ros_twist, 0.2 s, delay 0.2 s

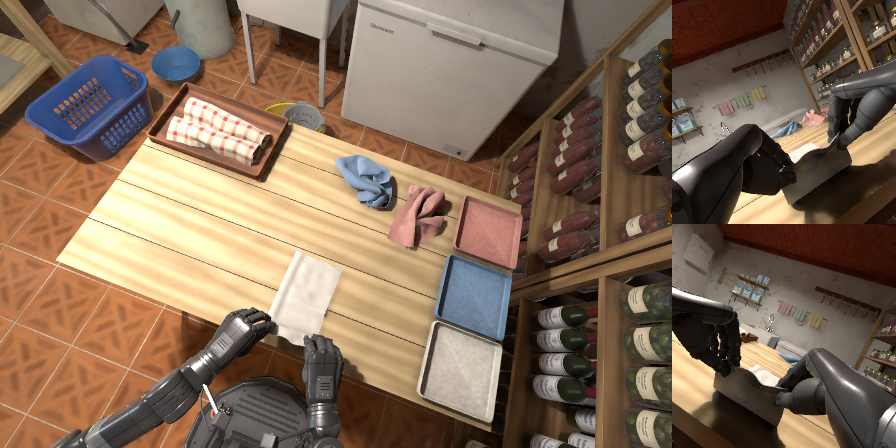R 417 -50 74, 53 39 -76, 78 12 61, 0, tips 15 38 126, 21 51 126, 3 49 127, -13 47 121, -27 49 109. L 418 51 74, 52 -38 -76, -79 13 -61, 0, tips 16 -36 126, 21 -51 126, 4 -49 126, -13 -47 121, -27 -49 109. Base. Camera 385 -48 858, 39 5 -92, 34 -93 9

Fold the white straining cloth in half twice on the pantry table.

right_twist: {linear: {x: 0.073, y: -0.002, z: 0.013}, angular: {x: 0.01, y: 0.58, z: 0.00}}
right_gripper: {position: 0.000}
right_thumb: {thumb_x: 0.003, thumb_y: 0.011, thumb_z: -0.005}
right_index: {index_x: 0.001, index_y: -0.005, index_z: -0.002}
right_middle: {middle_x: 0.000, middle_y: 0.000, middle_z: 0.000}
right_ring: {ring_x: 0.000, ring_y: 0.000, ring_z: 0.000}
right_little: {little_x: 0.000, little_y: 0.000, little_z: 0.000}
left_twist: {linear: {x: 0.072, y: 0.005, z: 0.014}, angular: {x: 0.00, y: 0.56, z: 0.00}}
left_gripper: {position: 0.000}
left_thumb: {thumb_x: 0.001, thumb_y: 0.005, thumb_z: 0.004}
left_index: {index_x: 0.000, index_y: 0.000, index_z: 0.000}
left_middle: {middle_x: 0.000, middle_y: 0.000, middle_z: 0.000}
left_ring: {ring_x: 0.000, ring_y: 0.000, ring_z: 0.000}
left_little: {little_x: 0.000, little_y: 0.000, little_z: 0.000}
cmd_vel: {linear: {x: 0.000, y: 0.000}, angular: {z: 0.00}}
